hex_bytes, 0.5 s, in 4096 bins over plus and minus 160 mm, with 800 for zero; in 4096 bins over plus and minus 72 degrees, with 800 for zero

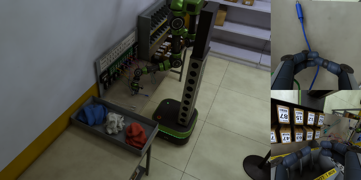R 380 1176 2218, -31 88 -35, -20 -43 -88, 22, tips 0 -20 130, 12 18 131, -12 19 130. L 12 1465 1580, 4 99 11, -48 12 -87, 0, tips 0 3 128, 12 -2 129, -12 -4 130. Base. Camera 1490, 1 67 74, 100 -1 0

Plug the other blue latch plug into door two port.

800800800800800800D438008008008008008008008008006F590D804800800800FFF800800800800800800800800800800800800
